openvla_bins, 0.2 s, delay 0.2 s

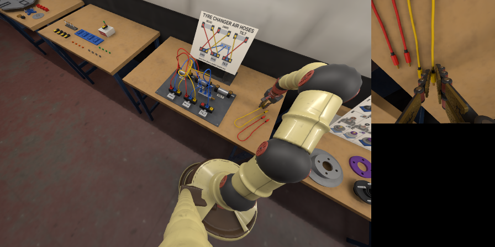R 592 -134 941, 16 33 93, -47 -80 36, 12. Base. Camera 855, 0 -42 -91

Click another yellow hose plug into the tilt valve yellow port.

126 125 118 128 128 128 0 128 128 128
